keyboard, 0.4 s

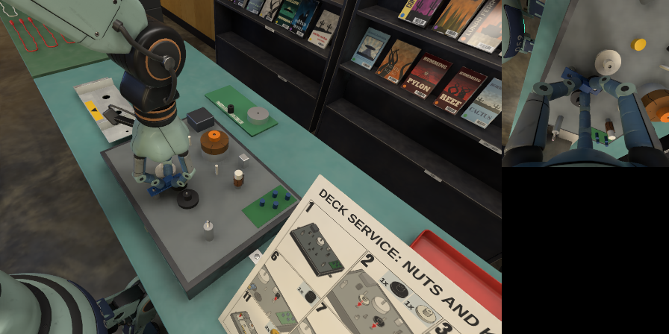R -134 407 324, -6 100 -1, 76 5 65, 16, tips 0 -16 146, 14 8 146, -14 7 145. Base. Camera 1295, 5 75 66, 100 -6 0

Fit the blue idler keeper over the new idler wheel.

> f2 x3
